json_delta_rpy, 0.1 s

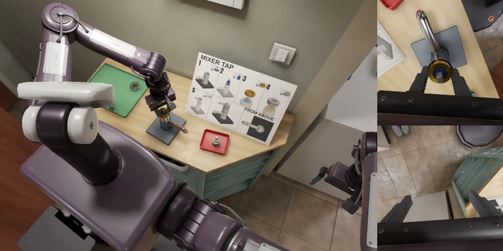R 379 -484 326, 0 0 -100, 0 100 0, 110. L 421 168 146, 0 0 -100, -90 44 0, 43. Base. Camera 12 -248 1052, 39 28 -88, 55 -84 -2

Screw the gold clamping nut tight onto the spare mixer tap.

{"left": {"position": {"x": 0.5, "y": 0.1, "z": -0.1}, "grip": 0.28}}
